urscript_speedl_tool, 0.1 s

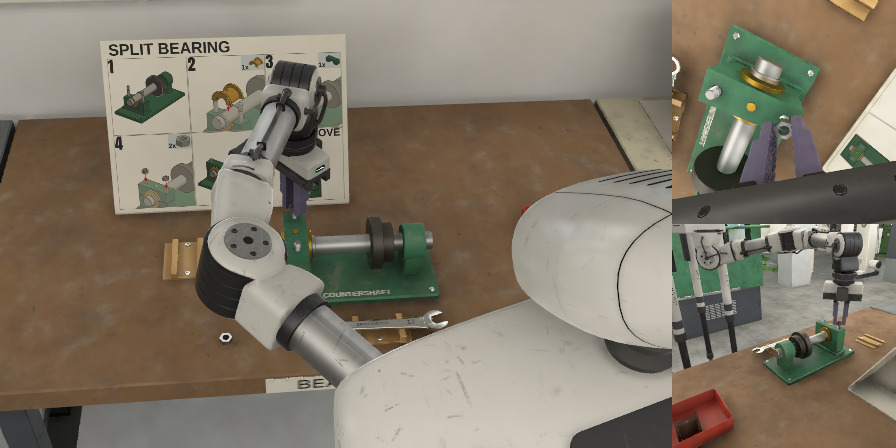R -40 897 1007, 0 100 0, -70 0 71, 16. Camera 1908, 2 68 73, 100 -3 0

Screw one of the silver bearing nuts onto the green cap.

speedl(in_tool([-0.001, 0.001, 0.013, 0.00, 0.00, 0.00]), a=5)
rq_move(255)
